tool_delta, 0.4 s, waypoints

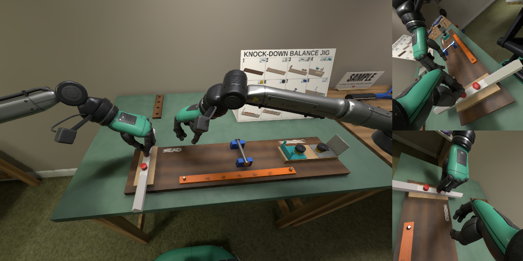R -21 337 298, -1 100 0, -86 -1 51, 25, tips 15 27 124, 24 67 126, 6 67 125, -10 40 66, -21 39 60. L -158 357 266, 0 100 1, -99 0 -12, 0, tips 18 -51 121, 26 -52 126, 7 -46 122, -10 -43 56, -22 -42 51. Base. Head -5 38. Camera 440, 1 71 70, 100 -1 0

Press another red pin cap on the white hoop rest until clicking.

R499501501500500500499t500500500i500500500m500501500r500500500l501500500 L499501498499500500500t501480489i494516493m499507496r500500500l501501501 B500500500
